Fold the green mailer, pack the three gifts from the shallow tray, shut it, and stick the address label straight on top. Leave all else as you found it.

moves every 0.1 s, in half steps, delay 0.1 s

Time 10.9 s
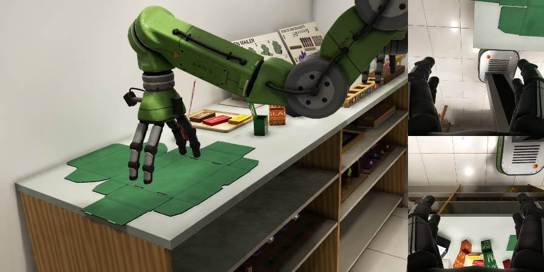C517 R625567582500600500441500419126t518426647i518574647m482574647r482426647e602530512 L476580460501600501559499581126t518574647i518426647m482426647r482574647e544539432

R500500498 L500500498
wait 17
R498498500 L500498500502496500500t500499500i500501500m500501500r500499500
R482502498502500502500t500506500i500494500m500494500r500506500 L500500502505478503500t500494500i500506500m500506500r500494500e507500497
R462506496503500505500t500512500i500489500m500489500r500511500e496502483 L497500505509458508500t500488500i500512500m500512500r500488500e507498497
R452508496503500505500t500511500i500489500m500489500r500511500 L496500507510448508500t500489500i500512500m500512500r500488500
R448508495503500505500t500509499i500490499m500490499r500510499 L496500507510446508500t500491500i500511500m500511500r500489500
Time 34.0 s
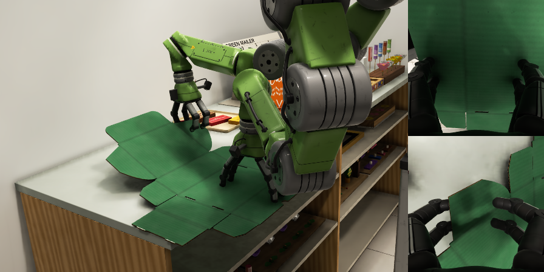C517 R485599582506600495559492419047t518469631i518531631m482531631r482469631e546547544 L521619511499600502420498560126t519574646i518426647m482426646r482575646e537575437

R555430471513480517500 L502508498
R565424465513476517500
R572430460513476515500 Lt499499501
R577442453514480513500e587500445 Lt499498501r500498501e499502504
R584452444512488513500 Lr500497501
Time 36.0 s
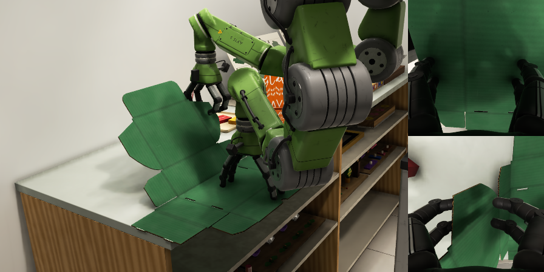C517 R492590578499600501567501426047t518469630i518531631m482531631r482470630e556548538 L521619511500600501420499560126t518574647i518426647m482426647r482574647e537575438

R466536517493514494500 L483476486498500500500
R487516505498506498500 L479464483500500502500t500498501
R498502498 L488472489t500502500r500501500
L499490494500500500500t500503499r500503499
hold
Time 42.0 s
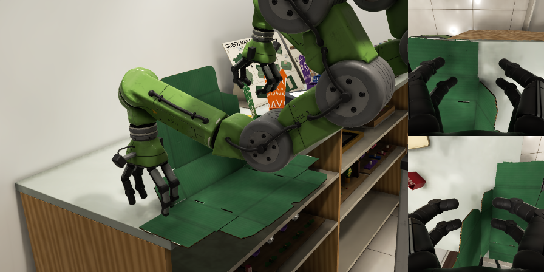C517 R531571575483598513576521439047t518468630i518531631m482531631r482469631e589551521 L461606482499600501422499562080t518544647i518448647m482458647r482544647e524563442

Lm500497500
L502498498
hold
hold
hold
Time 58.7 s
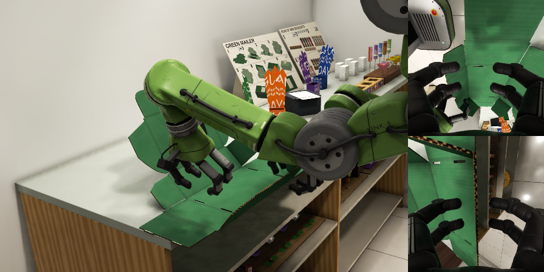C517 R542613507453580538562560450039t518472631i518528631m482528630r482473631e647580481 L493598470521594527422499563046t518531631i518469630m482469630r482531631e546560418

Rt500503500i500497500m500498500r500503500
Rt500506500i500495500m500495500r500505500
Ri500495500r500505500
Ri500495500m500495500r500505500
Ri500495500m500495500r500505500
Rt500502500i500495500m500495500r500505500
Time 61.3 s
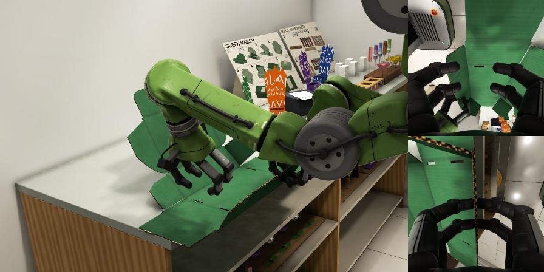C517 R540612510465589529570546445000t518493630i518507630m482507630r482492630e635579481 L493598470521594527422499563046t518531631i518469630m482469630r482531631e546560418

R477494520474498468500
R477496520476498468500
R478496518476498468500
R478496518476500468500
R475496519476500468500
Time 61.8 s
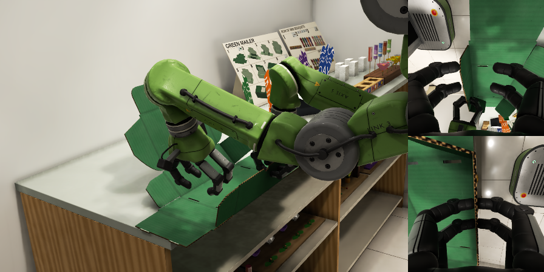C517 R534611514491599507579511439000t518493629i518507630m482507630r482493630e610572488 L493598470521594527422499563046t518531631i518469630m482469630r482531631e546560418

R477496520478498471500
R487498512486498481500
hold
R504500499
R504500499
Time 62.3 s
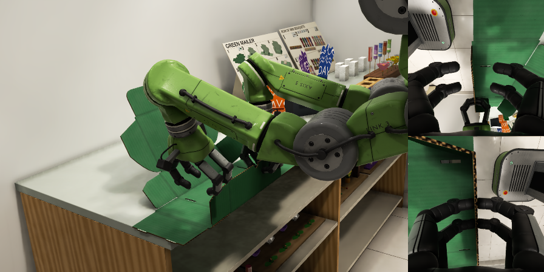C517 R531611517505600496580493440000t518493629i518507630m482507630r482492630e599566493 L493598470521594527422499563046t518531631i518469630m482469630r482531631e546560418

hold
L504504501
L507534504500496500500
L513564507500492500500
L510576508
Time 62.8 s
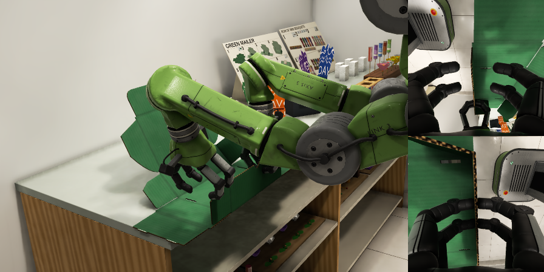C517 R531611517505600496580494440000t518493629i518507630m482507630r482493630e599566493 L494605471520594528421499561046t518531631i518469630m482469630r482531631e547564417

L500568508500496502500
L475544523495498505500
L456522544492500507500
L458508573495500505500
L476504591
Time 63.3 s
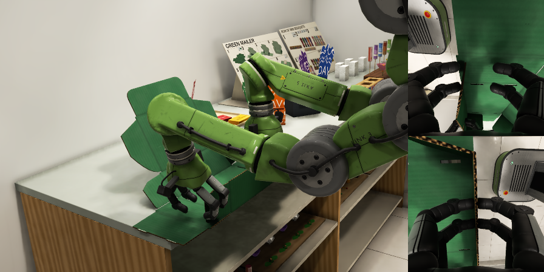C517 R531611517505600496580494440000t518493629i518507630m482507630r482492630e599566493 L488616480518595524420500560046t518531631i518469630m482468630r482531631e541567423

L511498590
Rt500510493i500481487r500521485 L543494577
L560492554
L561494531m500501500
L542500513
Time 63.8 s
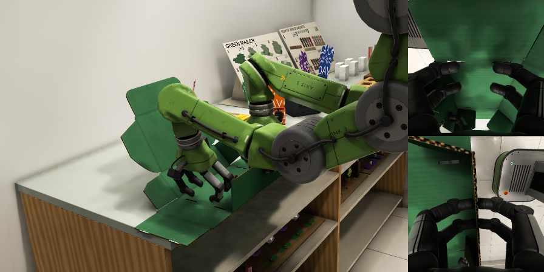C517 R532611517505600496580494440000t518492629i518506630m482508631r482493630e600566493 L496615497517595524420499560046t518531631i518469630m482470630r482531631e541567430

L513502499
L467502474
L431500448500500502500
L430494424497500503500m500498500
L448484409494500507500m500499500
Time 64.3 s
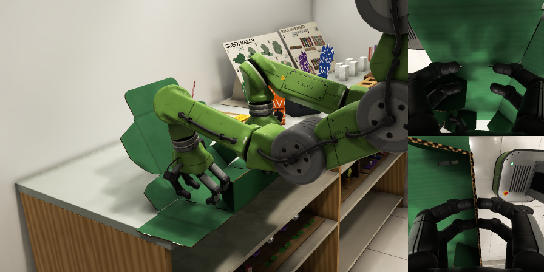C517 R531611517505600496580494441000t518492630i518506630m482508631r482493630e599566493 L487615489517596524420499560046t518531631i518469630m482469630r482531631e538566428

L458476401490500508500
L456474409488500510500
L437486458490500508500
L418504511493500505500
L410512548
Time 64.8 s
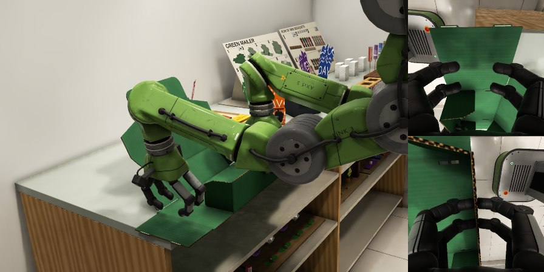C517 R532611516505600496580494440000t518492630i518506630m482508631r482493630e599566493 L472612474511598517420499560046t518531631i518469630m482469630r482531631e531562427

L419518564
L442528571502500500500
L469534569504498499500
L513510556511498496500
L551474540516498493500
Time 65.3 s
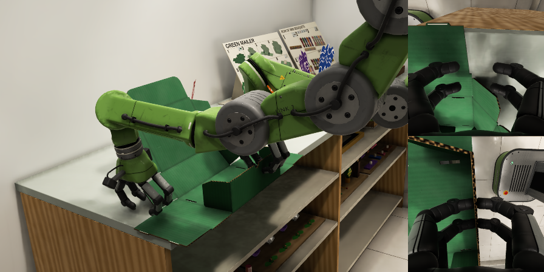C517 R531611517505600496580494440000t518492630i518506630m482507631r482493630e599566493 L460618491515597519420501560046t518531631i518469630m482469630r482531631e517555438

L581450523513500495500
L592444522
L583462544
L564486573
L542512583r500497500
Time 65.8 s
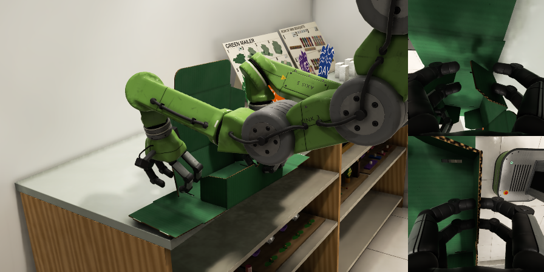C517 R532611517505600496579494439000t518495629i518509632m482506630r482490630e600566493 L479609501516595525419499559046t518531631i518469630m482469630r482533631e528559438

Rt500507495i500478485 L519524572r500497500
Ri500478484r500523484 L507520542
Ri500478485 L504504509
L500484463
L496464434
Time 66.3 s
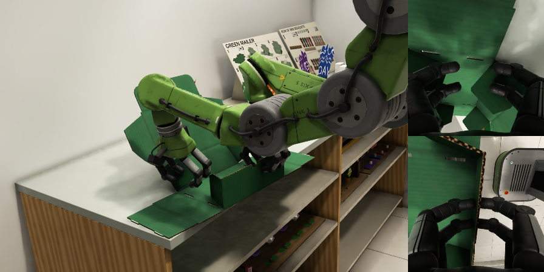C517 R531611517505600496579494439000t518494629i518508631m482505631r482490631e599566493 L481611508517596524420499560046t518531631i518469630m482469630r482530631e528559441

Ri500478484r500524483 L494436441
L495414468500498500500
L496418489498482500500r500501500
L499440496496464499500
L498464498495450497500
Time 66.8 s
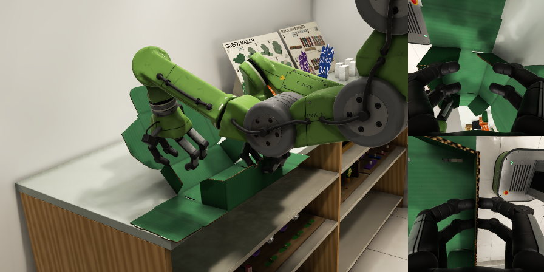C517 R531611517505600496579494439000t518493629i518507631m482506631r482492631e599566493 L480594499513596526413498549046t518531631i518469630m482469630r482530631e529556437

L500482500495440497500
L500492500496436499500e515512499
L500496500496436499500e517512497
L500496500496436499500
L500494500496436499500
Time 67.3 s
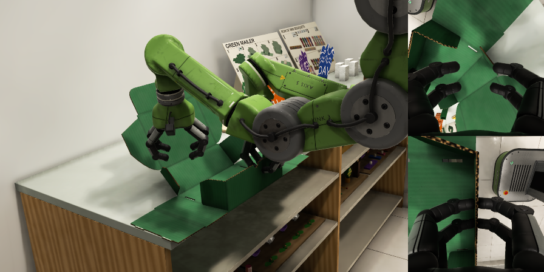C517 R531611517505600496579494439000t518493629i518507631m482506631r482492631e599566493 L479591499499597526400501494046t518531631i518469630m482469630r482531631e533559436

L500492500496436499500
L500494500496436499500
Rt500508497r500523482 L500494500496434499500
L502494500496436499500
L502494500494436499500
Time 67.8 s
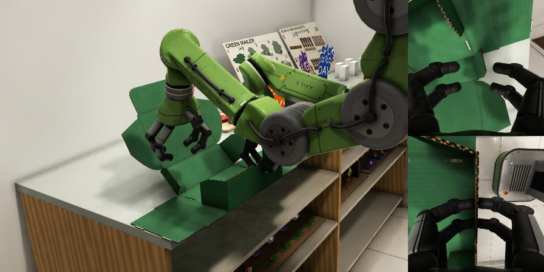C517 R531611517505600496579494439000t518493629i518507631m482506631r482492631e599566493 L478590498487597519420500440046t518531631i518469630m482469630r482531631e536561438

L500494500496440501500
L500494500498462502500
L502496500498486500500
hold
L502500500500500500500
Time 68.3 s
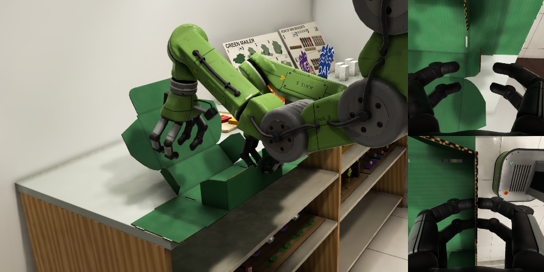C517 R531611517505600496579494439000t518493629i518507631m482506631r482492631e599566493 L478589498482598511440499420046t518531631i518469630m482469630r482531631e536561440

hold
hold
L498522502502506500500t500503503i500496504m500496504r500504504
L494544507503510503500t500504504i500495505m500495505r500505505
L495554505
L498548502
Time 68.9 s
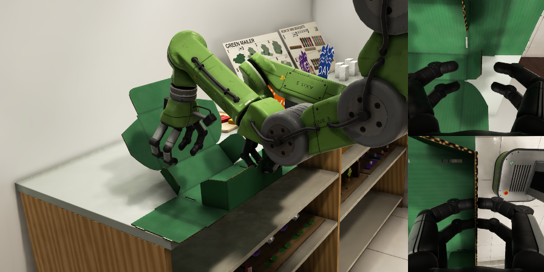C517 R531611517505600496579494439000t518493629i518507631m482506631r482492631e599566493 L477595499482597513437499422054t518534634i518465634m482465634r482535635e537564439

L498546498
Rt500508497r500523481 L498542498
L500526498
Lt500501501
hold
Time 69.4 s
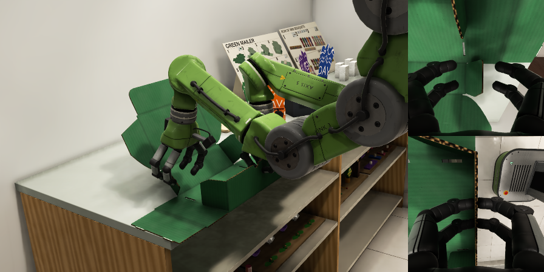C517 R531611517505600496579494439000t518493630i518507631m482506631r482492631e599566493 L477605499482597514437499422055t518535635i518464635m482464635r482536636e538568437

hold
Lm500506503r500494503
hold
Lm500506503r500494503
Lm500506503r500494503
Lm500506503r500494503
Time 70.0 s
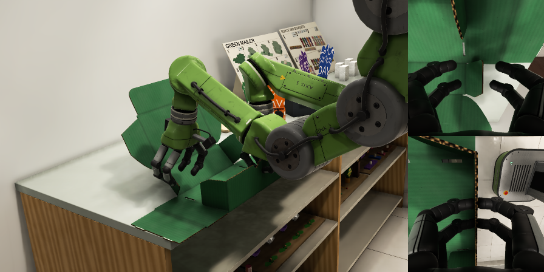C517 R531611517505600496579494439000t518493630i518507631m482506631r482492631e599566493 L477605499482597514437499422056t518536636i518464635m482470639r482530639e538568437

Lm500507502r500493502
Lm500509500r500491500
Lm500510499r500490499
Lm500510499r500490499
Lm500510499r500490499
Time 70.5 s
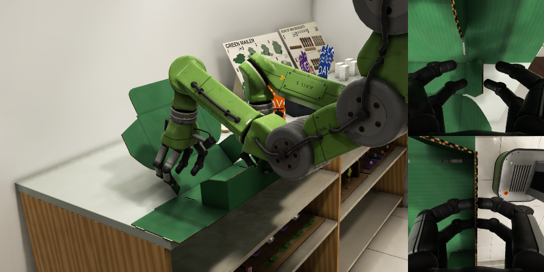C517 R531611517505600496579494439000t518493630i518507631m482506631r482492631e599566493 L477605499482597514437499422056t518536636i518464635m482481640r482519641e538568437

Lm500510498r500490498
Lm500510498r500490497
Lm500510497r500489497
Rt500507497r500523479 Lm500510497r500490497
Lm500511496r500489496
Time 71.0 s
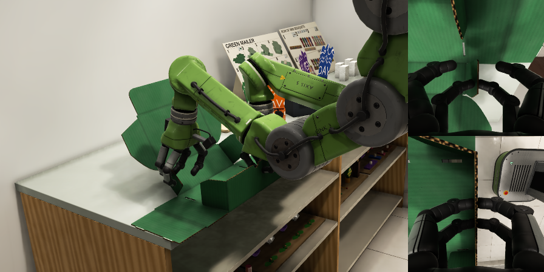C517 R531611517505600496579494439000t518493630i518507631m482506631r482492631e599566493 L477604499482597514437499422057t518536636i518464635m482492640r482508640e538568437

hold
L507502495
L521506490
L534510487
L540516486
L540520486
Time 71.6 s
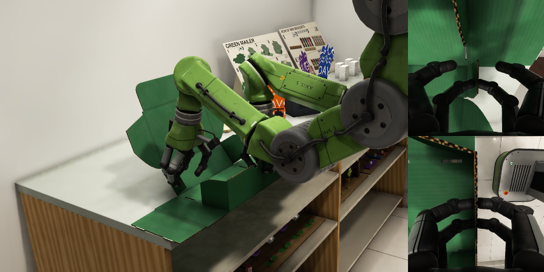C517 R531611517505600497579494439000t518493630i518507631m482506631r482492631e599566493 L481605497481597514437499422056t518536636i518464635m482493640r482508640e542570434

L535522487
L533524489
L532528493
L528526496
L517516497
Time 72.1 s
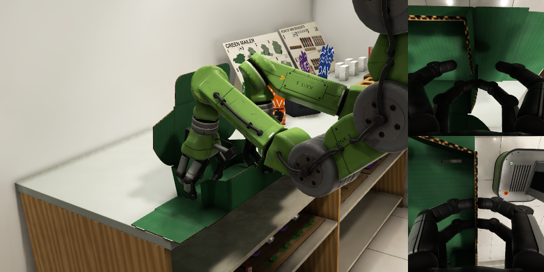C517 R531611517505600497579494439000t518493630i518507631m482506631r482492631e599566493 L489611495481597514437499422056t518536636i518464635m482494639r482508640e548574429

hold
hold
R502502498500498502500 L500498500
R505502497501498504500t500507498 L500496502
hold
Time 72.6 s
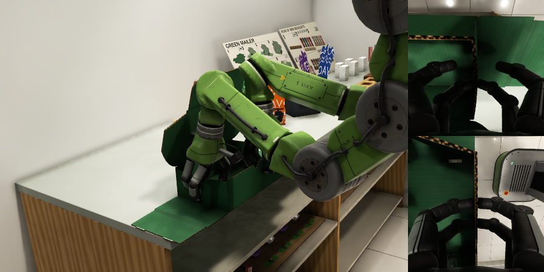C517 R531611517505600497579495439000t518493630i518507631m482506631r482492631e600566492 L491612495481597514437499422056t518536636i518464635m482494639r482508640e548574429

hold
hold
Lt500490502i500506503
Lt500485503
R500502498500498500500 Lt500487504i500506503
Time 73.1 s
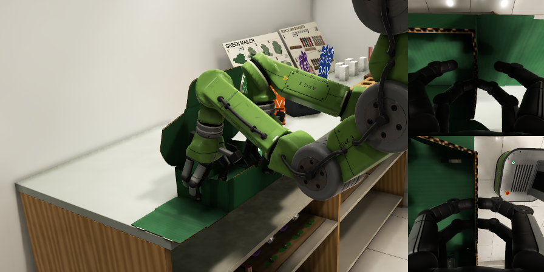C517 R532611517504600498579496439000t518493630i518506631m482506631r482492631e600567492 L491612495481597514437499422045t518528638i518467638m482494639r482508640e548574430

Lt500486502i500507502
Lt500485500i500508501
Lt500488502i500509500
Lt500494505i500510499
Lt500494504i500510499
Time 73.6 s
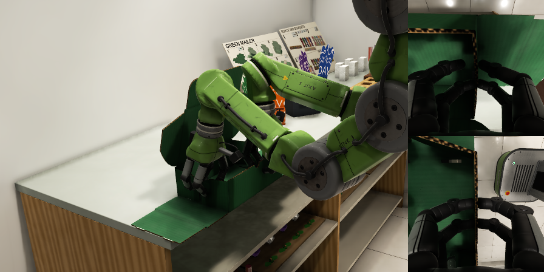C517 R532611517504600498579496439000t518493630i518506631m482506630r482492630e600567492 L491612495481597514437499422014t518509643i518479639m482494639r482508640e548574430

hold
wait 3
Rt500504498i500487491m500488492r500516488
Rt500501500i500497499m500497499r500503499
Rt500499500i500501500m500501500r500499500
Rt500498500i500501500
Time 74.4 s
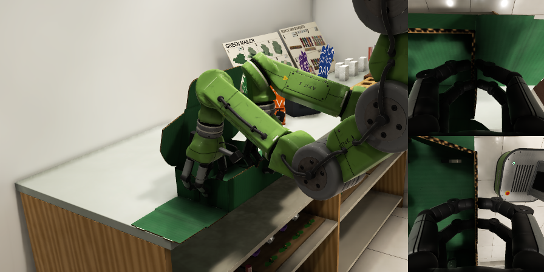C517 R532611517503600498579496439000t518492630i518507631m482506631r482492631e600567492 L491612495481597514437499422003t518504644i518486638m482494639r482508640e548574430

Rt500497500i500502500m500502500r500498500
Rt500497500i500502500m500502500r500497500
Rt500493500i500509499m500510500r500492500
Rt500488501i500516499m500517499r500488500
Rt500484500i500522498m500520499r500484500
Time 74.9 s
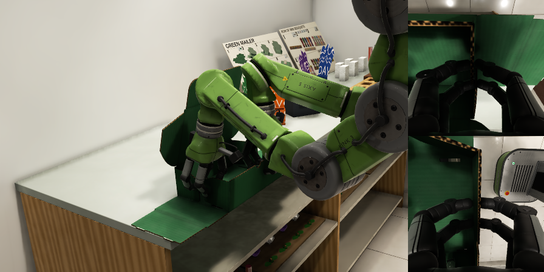C517 R532611516504600498580496440012t518486630i518514631m482513631r482486631e600567492 L490612495481597514437499422003t518504644i518486638m482494639r482508640e548574430

Rt500485500i500517499m500516500r500485500
Rt500491500i500509500m500509500
Ri500502501r500495500
Rm500501500
hold
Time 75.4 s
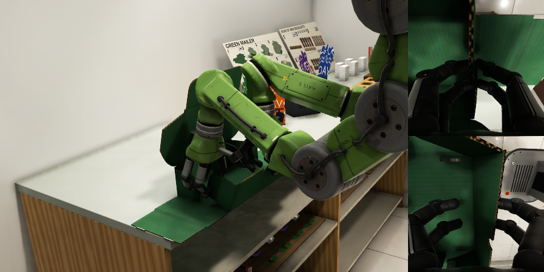C517 R532611516504600498580496440047t518469631i518532630m482531630r482469631e600567492 L490612495481597514437499422003t518504644i518486638m482494639r482508640e548574430

hold
hold
R505482503
R512438511e501458504 Le498502502
R518402522500504502500
R521394537499510504500
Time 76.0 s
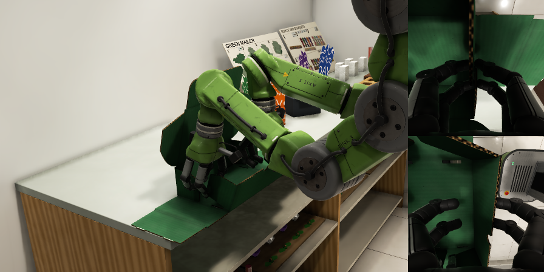C517 R533603518503600498580496440046t518469631i518531631m482531630r482469631e601560493 L490612495482597514437499422003t518504644i518486638m482494639r482508640e548575430

R525416556497522505500
R531452584494540511500
R537480602491554514500
R538492608490560516500
R534494608492560519500
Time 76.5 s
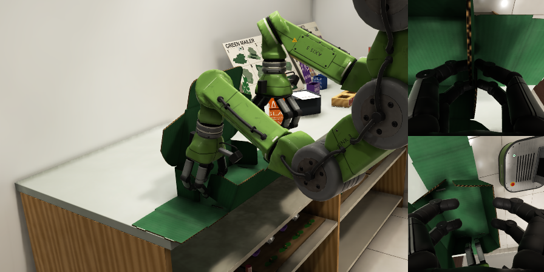C517 R540589537492599493557499418046t518469631i518531631m482531630r482469631e604557501 L490612495482597514437499422003t518504644i518486638m482494639r482508640e548575430

R533498605492562517500
R540508601491562514500
R555526589486564507500
R569544570482564500500
R575560551479560491500
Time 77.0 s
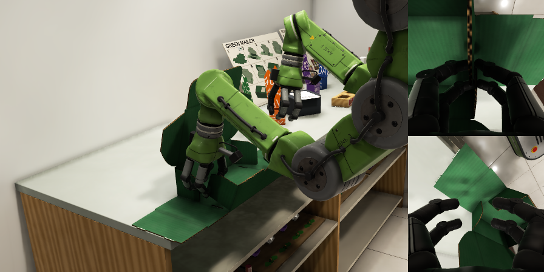C517 R552592563477597492504492400046t518469631i518531631m482531630r482469631e609565512 L491612495481597514437499422003t518504644i518486638m482494639r482508640e548575430

R577570533476554487500
R579576525474552486500
R580576525474552486500
R582576526476552487500
R571562523480544488500
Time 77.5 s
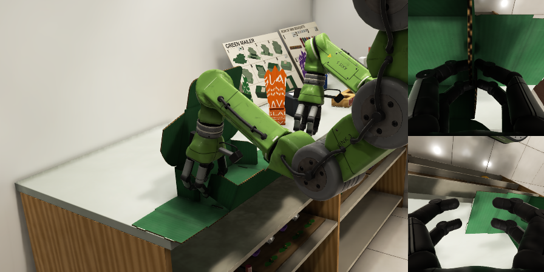C517 R572611572480596480455473415046t518469631i518531631m482531630r482469631e616571516 L491612495481597514437499422003t518504644i518486638m482494640r482508640e548575430

R541534511490526492500
hold
R501498496
hold
hold
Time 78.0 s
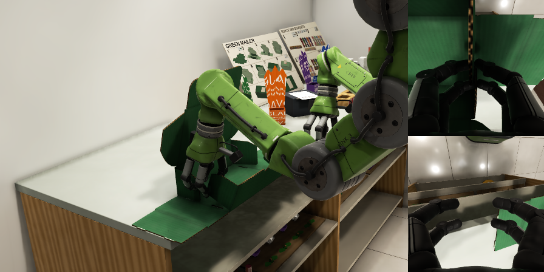C517 R580618574481595476441470425046t518469631i518531631m482531630r482469631e618571517 L491612495481597514437499422003t518504644i518486638m482494639r482508640e548575430

hold
R486460487510480508500i500499500m500499500r500501500
R471418471523460515500t500499501
R466398458531448517500t500505499i500491497m500491497r500509497
R468400450532446515500t500501500i500498500m500498500r500502500
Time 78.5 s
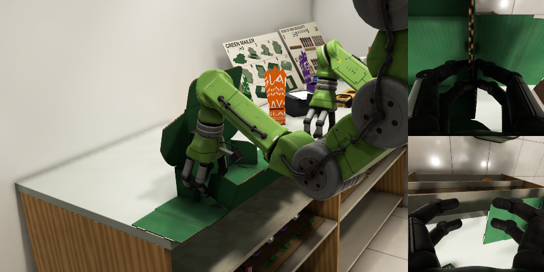C517 R576607571478596483457475413046t518469631i518531631m482530630r482470631e618569511 L491612495481597514437499422003t518504644i518486638m482494639r482508640e548575430

R464422437530444511500t500504499i500494499m500494499r500506499
R461446426533440509500t500501500i500502501m500502501r500498501
R459466414534438505500t500501500m500501501
R458476407534440503500i500502501
R459482403534440503500
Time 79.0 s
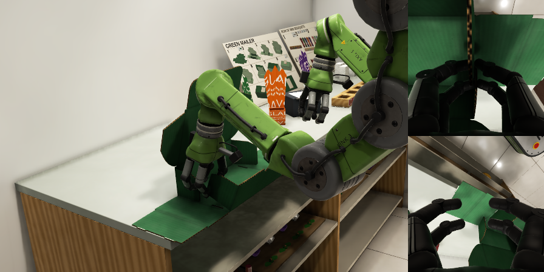C517 R566591553475597501509503400039t518472631i518527630m482527630r482473630e620569496 L491612495481597514437499422003t518504644i518486638m482494640r482508640e548575430

R458488401532440503500
R452494400531444500500
R448504401527448498500
R442512406524454495500
R439520411522460492500
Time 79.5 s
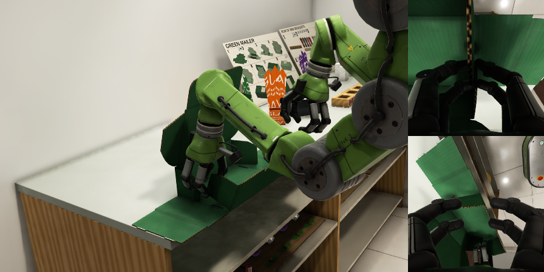C517 R552590529472595515555529422039t518472631i518528631m482527630r482472630e625573485 L491612495481597514437499422003t518504644i518486638m482494640r482508640e548575430

R434524416520464492500
R435524421518468494500
R458514448511480496500
R484504480
R500500498498498502500
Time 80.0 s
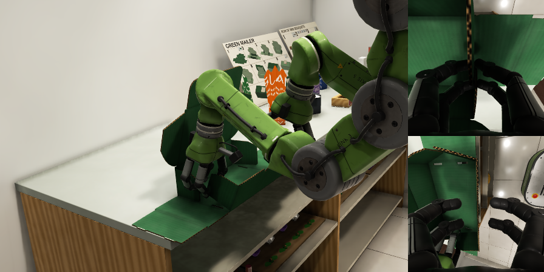C517 R538595511473594523575535443039t518472631i518528631m482527630r482472630e621574483 L490612495481597514437499422003t518504644i518486638m482494640r482508640e548575430

hold
hold
hold
R500500500
R498512502
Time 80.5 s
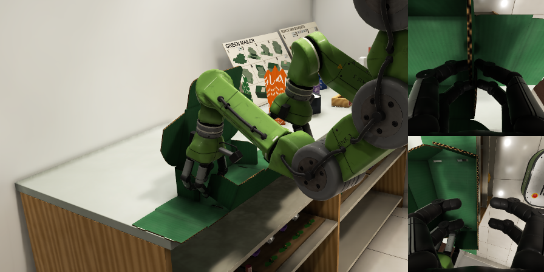C517 R538595511473594521575535443039t518472631i518528631m482527630r482472630e621574483 L491612495481597514437499422003t518504644i518486638m482494640r482508640e548575430

R495534505
R492548510
R489552512
R489552514502502502500
R489552512
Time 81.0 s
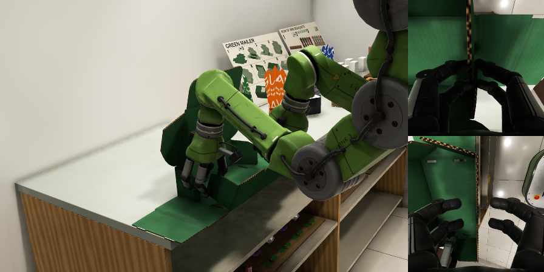C517 R536605514473594521575534443039t518472631i518528631m482527630r482472630e622578483 L491612495481597514437499422003t518504644i518486638m482494640r482508640e548575430

R494540507
R498520502
R500504500
hold
hold
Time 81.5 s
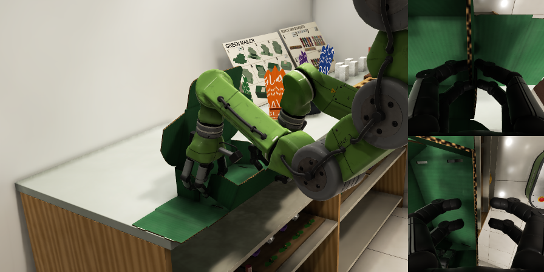C517 R534612515472594522574535443039t518472631i518528631m482527630r482472630e623579483 L491612495481597514437499422003t518504644i518486638m482494640r482508640e548575430

hold
hold
R502498500
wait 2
R502500500
hold
Rt500504500i500497500m500497500r500502500
Rt500506500i500495500m500495500r500505500
Ri500495500
Ri500495500m500495500r500505500
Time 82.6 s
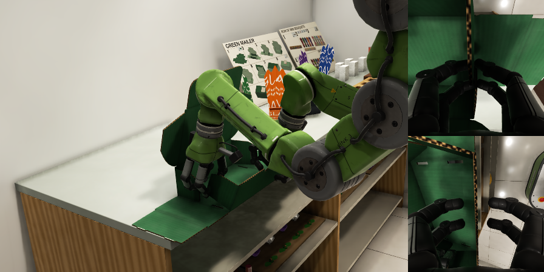C517 R534612515472594522574535443030t518478631i518524631m482523630r482476630e623579483 L491612495481597514437499422003t518504644i518486638m482494640r482508640e548575430

Rt500501500i500495500m500495500r500505500
Rt500502500i500495500m500495500
Rt500502500i500495500m500495500r500504500
Rt500503500i500495500m500495500r500504500
Rt500504500i500495500m500495500r500504500
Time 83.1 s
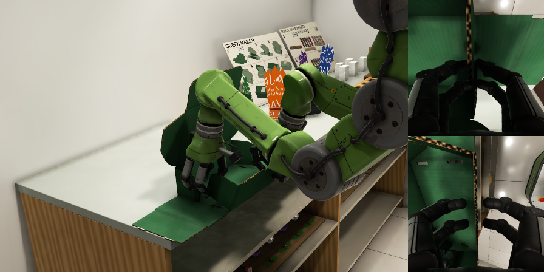C517 R534612515472594522574535443020t518480631i518517631m482516630r482482630e623579483 L491612495481597514437499422003t518504644i518486638m482494640r482508640e548575430

Rt500504500i500495500m500495500r500504500
Rt500504500i500495500m500495500r500504500
Rt500504500i500495500m500495500r500504500
Rt500504500i500495500m500495500r500504500
Rt500504500i500495500m500495500r500504500
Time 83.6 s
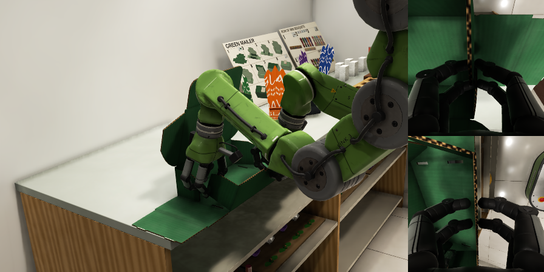C517 R534612515472594522574535443007t518487631i518509631m482509631r482488630e623579483 L491612495481597514437499422003t518504644i518486638m482494640r482508640e548575430

Rt500504500i500495500m500495500r500504501
Rt500504500m500501500r500504501
Rt500505499i500499499r500500501
Rt500502498i500495497m500494497r500504497
Rt500506495i500487491m500486492r500512492
